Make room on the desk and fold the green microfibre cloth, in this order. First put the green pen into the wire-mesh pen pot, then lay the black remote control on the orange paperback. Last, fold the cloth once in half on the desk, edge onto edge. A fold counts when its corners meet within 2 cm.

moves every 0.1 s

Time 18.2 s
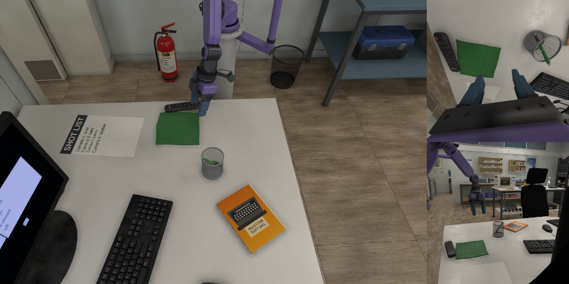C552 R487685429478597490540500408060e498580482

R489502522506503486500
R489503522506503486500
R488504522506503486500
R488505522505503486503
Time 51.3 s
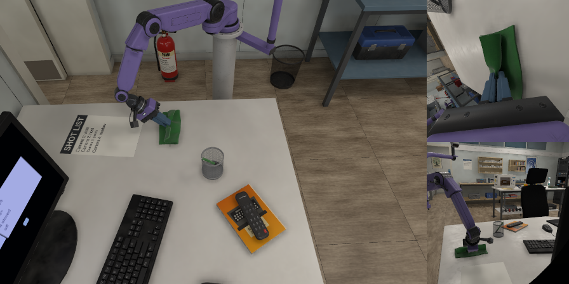C552 R454724446568573501427568500007e446629474

hold
hold
hold
hold
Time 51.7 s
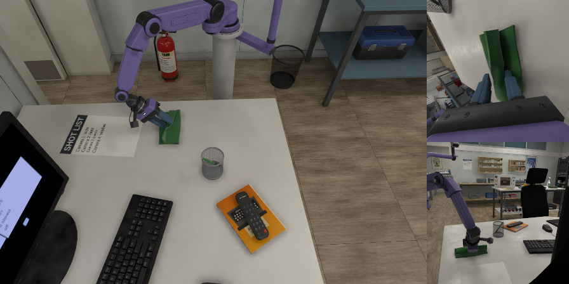C552 R454724446568573501427568500032e446629474

hold
hold
hold
hold
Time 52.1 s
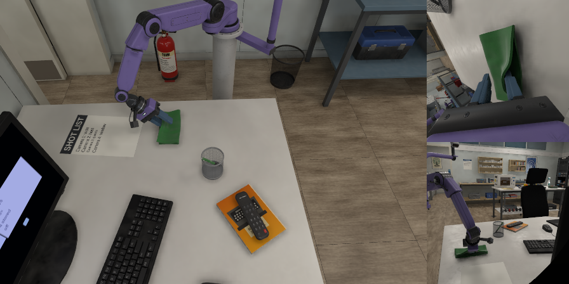C552 R454724446568573501427568500032e446629474

hold
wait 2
R498500499
R497500499
R495500500500500501500
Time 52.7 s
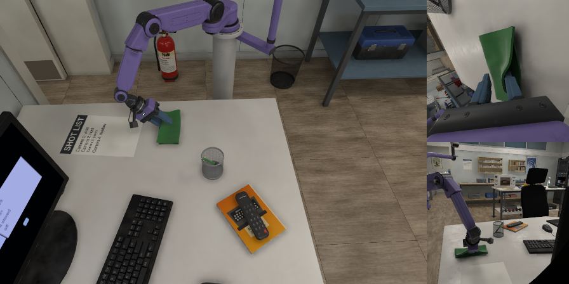C552 R454724445568573501427568500032e446630474

R492500500
R489500500500500501500
R487500500500500502500
R485500500500500503500
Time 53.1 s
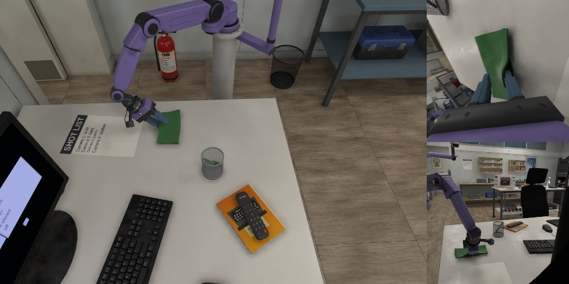C552 R450724445567574501426567500032e444631475

R484499500500500504500
R483498500500500505500
R483497500500500507500
R485494500500500508500
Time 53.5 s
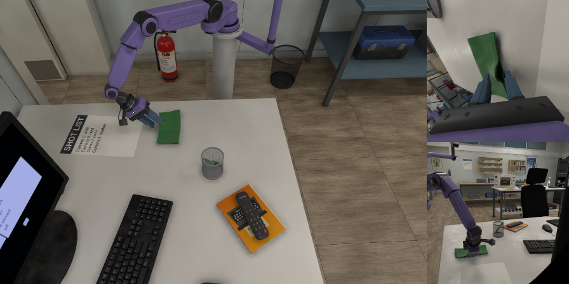C552 R442724445560580501420560500032e443630476

R488491499500500509500
R492488499500500510500
R495486500500500510540
R497485501500500510540
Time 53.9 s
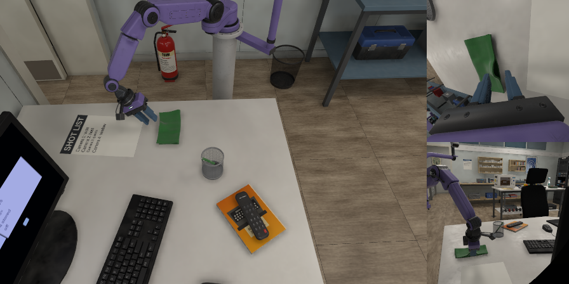C552 R438718445548588500412548500032e446620477

R498484500500500509540
R499483500500500508540
R499484500500500508540
R499485500500500508522
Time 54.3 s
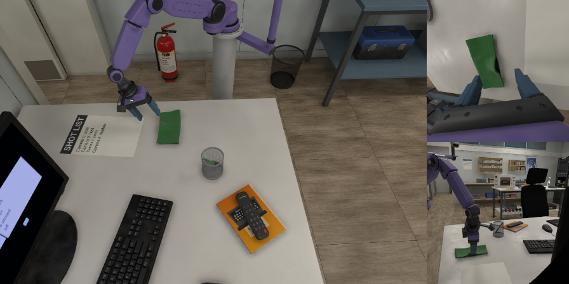C552 R437711445536593500407536500081e452610478

R499485499500500508500
R500485499500500508500
R500485500500499508500
R501485500500500507500
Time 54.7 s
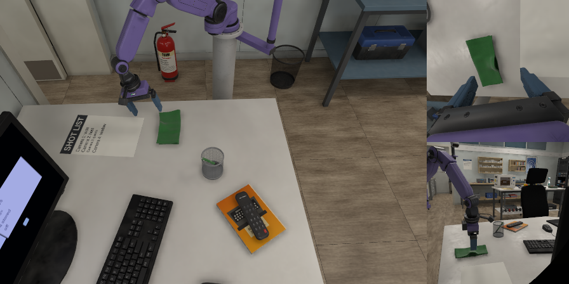C552 R437704445524597500403524499094e458601479

R501487500501500507500
R499490501501500506500
R500492501500500504500
R500494500
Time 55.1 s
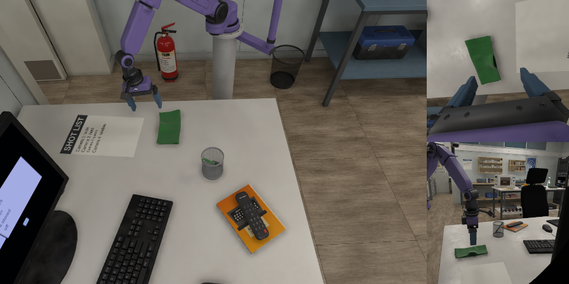C552 R437700445515599500401515499094e462596480

R500497500500500501500
hold
hold
R502502501
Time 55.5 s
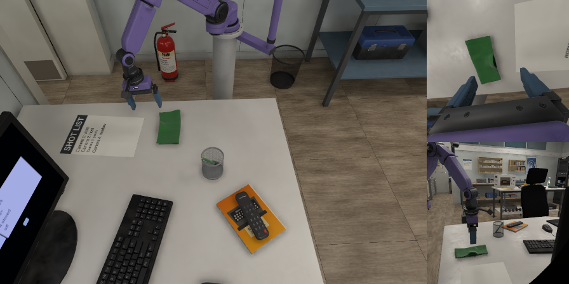C552 R437699445514599500401514499094e463595480

R504504503500500499500
R506507507500500497500
R507511510500500496500
R509515513500500496500
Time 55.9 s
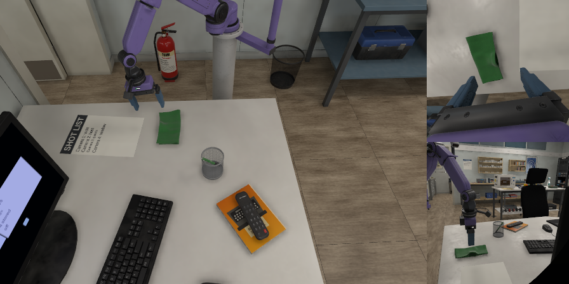C552 R439702448518598500402518499094e462596481

R511518515500500495500
R512520515500500494500
R513521515500500494500
R513523514500500495500
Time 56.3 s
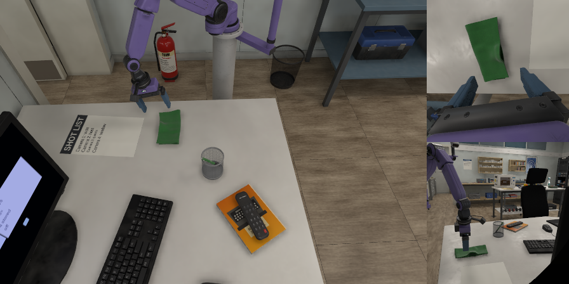C552 R445711455526597500403526499094e458600481

R512524512500500496500
R509524509500500497500
R507523507
R506519504500500499500
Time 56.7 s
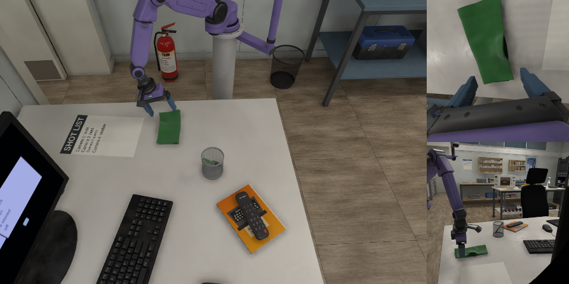C552 R448720459530595500405530499094e454606479

R505515502
R502510500
R502506500
R502503500
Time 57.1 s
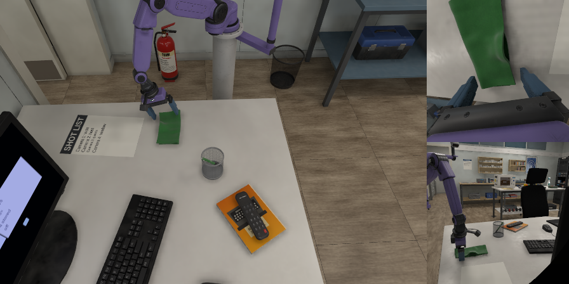C552 R450726460531595500405531499094e453610478

R503501501
R503500502
R504500502
R505500502
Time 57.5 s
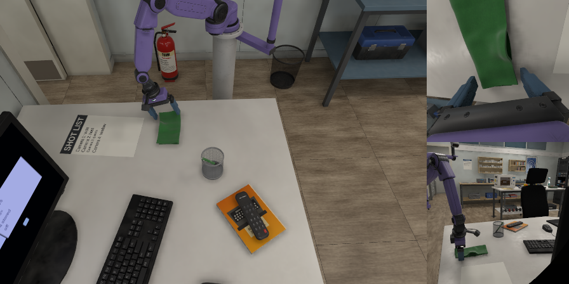C552 R452727460531595500405531499094e453610477

R505500502
R504500502
R504500502
R505499502
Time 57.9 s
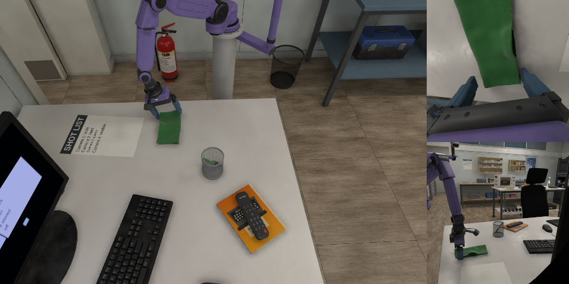C552 R454727461531595500405531499094e454609477

R505499502
R504500502
R503501502
R502500502
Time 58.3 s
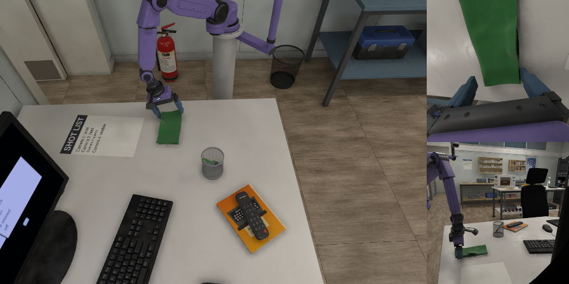C552 R456727462531595500405531499094e455608477

R502500501
hold
hold
hold
R498499500
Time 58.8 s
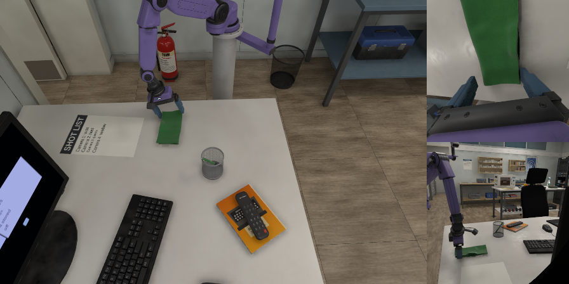C552 R456727462531595500405531499094e455608477

R496498500
R493496499
R491493499
R489488499
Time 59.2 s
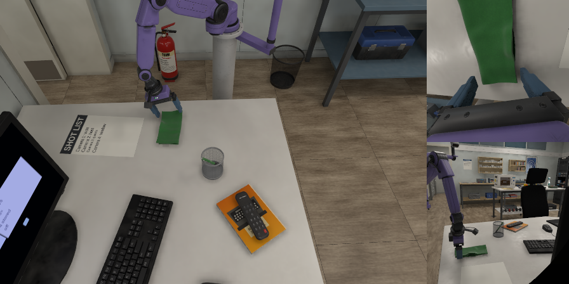C552 R453725462531595500405531499094e454607478

R487485498
R487483498
R486481498
R485480497
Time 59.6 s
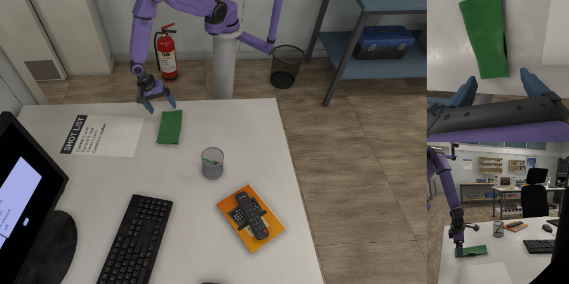C552 R448718461531595500405531499094e454603482

R486479496
R487480496
R487480497
R487480497
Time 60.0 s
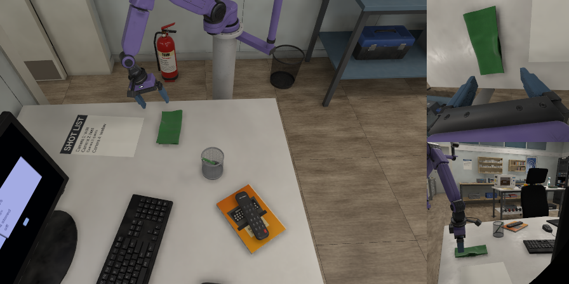C552 R441708460530595500405530499094e454599485

R487481497
R488483497
R489484497
R491487498
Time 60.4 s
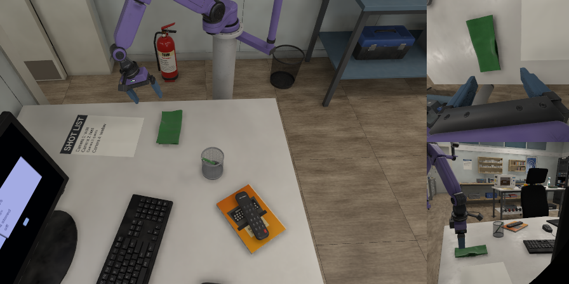C552 R436701458531595500405531499094e454596487

R492490498
R495494498
R497496499
hold
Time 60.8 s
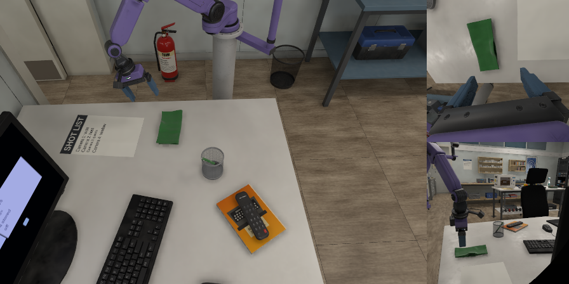C552 R433697457531595500405531499094e454595488

hold
R500500500
hold
hold
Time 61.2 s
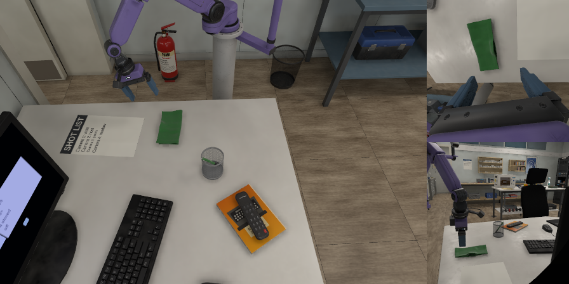C552 R433696458531595500405531499094e454595488

hold
hold
hold
hold
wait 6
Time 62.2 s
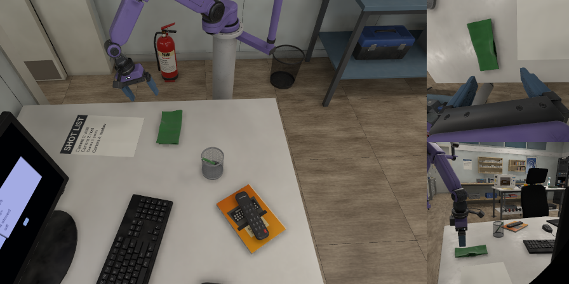C552 R433696458531595500405531499094e454595488

done
